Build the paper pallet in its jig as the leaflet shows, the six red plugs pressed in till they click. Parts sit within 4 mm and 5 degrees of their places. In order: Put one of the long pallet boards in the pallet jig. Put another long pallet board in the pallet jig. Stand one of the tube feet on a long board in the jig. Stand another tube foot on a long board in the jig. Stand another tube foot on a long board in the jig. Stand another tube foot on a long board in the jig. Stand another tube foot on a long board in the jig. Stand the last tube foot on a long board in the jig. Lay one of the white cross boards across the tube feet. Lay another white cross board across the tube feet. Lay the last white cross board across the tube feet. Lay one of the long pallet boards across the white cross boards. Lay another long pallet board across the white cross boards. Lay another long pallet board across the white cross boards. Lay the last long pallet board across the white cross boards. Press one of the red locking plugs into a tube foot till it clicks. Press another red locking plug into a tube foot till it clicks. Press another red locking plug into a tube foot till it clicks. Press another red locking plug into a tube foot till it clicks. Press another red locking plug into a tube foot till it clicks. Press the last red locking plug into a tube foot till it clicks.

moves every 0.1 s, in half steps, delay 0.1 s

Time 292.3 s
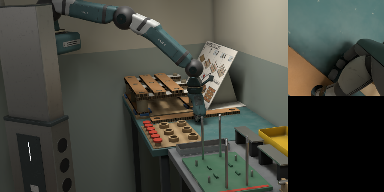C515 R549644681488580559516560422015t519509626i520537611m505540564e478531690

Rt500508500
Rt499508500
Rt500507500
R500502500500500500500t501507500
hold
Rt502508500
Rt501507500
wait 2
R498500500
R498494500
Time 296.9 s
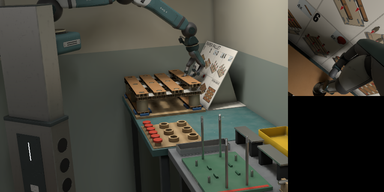C515 R552614759455589494588545516009t519518627i520543614m505540564e478508733

hold
hold
hold
Rt503497500i500496498
Rt504492500
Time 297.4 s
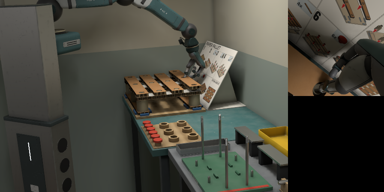C515 R552615759456589494588545516009t519518627i520543614m505540564e478509733

Rt505492500
Rt506492499i499496497
Rt502492499
Rt499494499
Rt497494499i501500500
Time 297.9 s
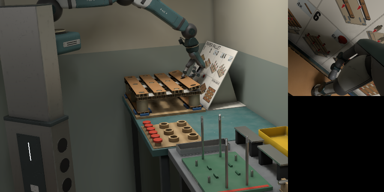C515 R552615759455589494588545516018t526506626i519537611m505540564e478509733

Rt497494499i500501501
Rt498494499i500501501
Rt498495499
hold
Rt498499499
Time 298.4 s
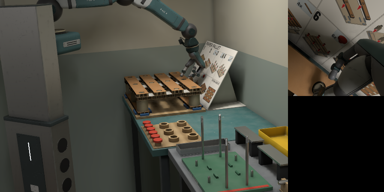C515 R552615759455589494588545516026t522498625i520538612m505540564e478509733

Rt499502500
R502500500t499503500
R506496501t500503500
R504480501
R502460500t500502500
R500452500
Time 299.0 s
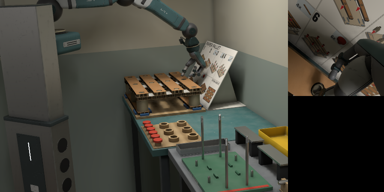C515 R553612759456589494588545516023t521501625i520538612m505540564e478506733

R498456500
R500474500
R500490500
hold
hold
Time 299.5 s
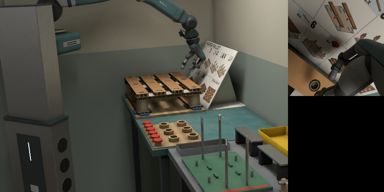C515 R553605759455589494588545516022t521502625i520538612m505540564e477502733

R488500470501504496500t494514500i502519510m500498517
R474502438501508494500i502533513m499520553
R461502404501514490500i502531511m499533556
R452504380502518488500i499519505m499534538
R445502367502520488500i499512501
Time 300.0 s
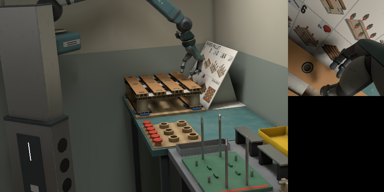C515 R546606741461592499592539508038t515515625i522571625m504566621e475488724

R446502364500520488500m500512504
R446502362500522486500
R446502362500524486500
R448504360498526488500
R450504360498526488500
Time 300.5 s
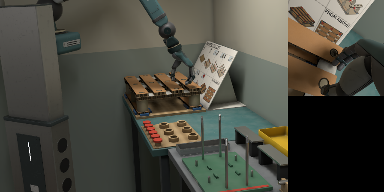C515 R534606710473596505596528491047t515516625i521578625m504577625e470476710

R448506360496526487500
R445504357496526487500
R440504359495528489500
R440504359493530489500
R440506361494528487500
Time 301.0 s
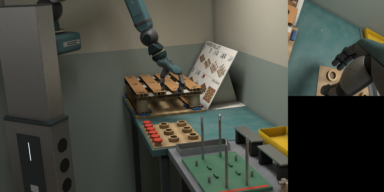C515 R519607672487599507592515464047t515516625i521578625m504578625e463471687

R442508361491528489500
R444510359491528489500
R446514360491528491500
R454530361491528491500
R466548362493526493500
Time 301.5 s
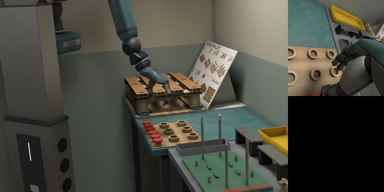C515 R506611637498600502581503441047t515516625i521578625m504578625e456475668

R483568371494520497500
R497580385496516499500
R502572411498512500500
R502552440498508500500
R502526470
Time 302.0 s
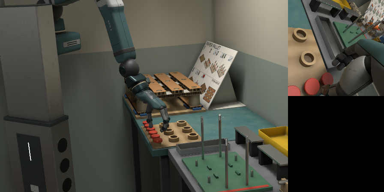C515 R505628611500600501572501430047t515516625i521578625m504578625e455495654

hold
R500500498
hold
R500502498
R500514500
R500526502
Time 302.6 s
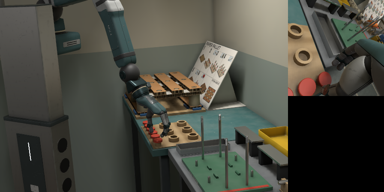C515 R505630610500600500572500430047t515516625i521578625m504578625e455497653

R500532502
R500530502
R500520502
hold
R500500500
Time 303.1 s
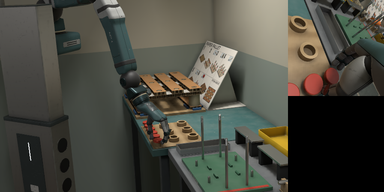C515 R505636610500600500572500430047t514516625i521578625m504578625e456502652

hold
Rt501509499i500495500m500495500
Rt501515499i500489500m500489500
R500502500t500514500i500489500m500488500
Rt500509500i500489500m500489500
Rt500500499i500500499m500502500
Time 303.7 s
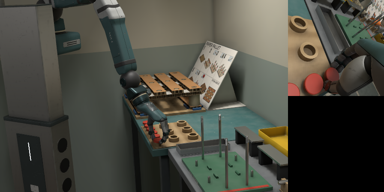C515 R505636610500600500572500430028t515526625i521569626m504569626e456502652

Rt501506498i500498499m500501499
Rt501512496i500496498m500500498
hold
Rt501512497i499492498m500495499
R500488500
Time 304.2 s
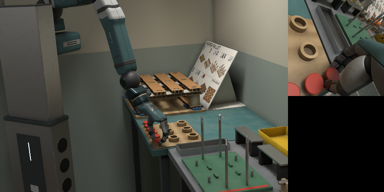C515 R505636610500600500572500430028t515527624i521569625m504570625e456503652

R500470500
R499444506m500496499
R498420518500498500500
R498408544500494500500
R501406579500488500500
